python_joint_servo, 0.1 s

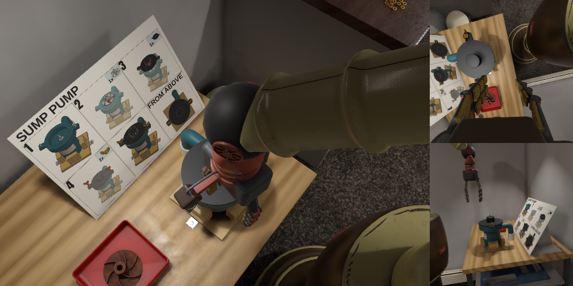R joints -32 -14 32 117 0 45 118, 352 199 308, 0 0 -100, -100 -5 0, 69. Torso joints 259. Camera 208 336 942, 36 -25 -90, -59 -81 -1
arm.servo_j([-0.550, -0.249, 0.553, 2.045, 0.003, 0.790, 2.065])
arm.gripper.move(0.069)
torso.move(0.259)

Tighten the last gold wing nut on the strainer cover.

finish()
